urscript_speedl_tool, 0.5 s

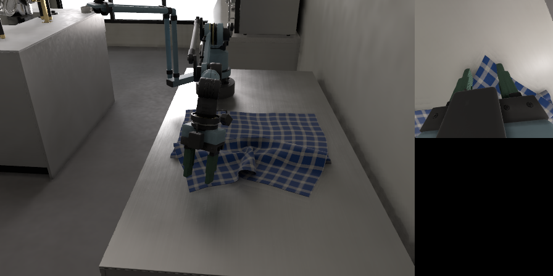R -22 504 711, -12 97 -23, -88 0 48, 50. Camera 540, 0 49 87, 100 0 0

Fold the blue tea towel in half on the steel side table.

speedl(in_tool([0.001, 0.003, 0.007, -0.01, -0.01, 0.03]), a=5)
rq_move(119)
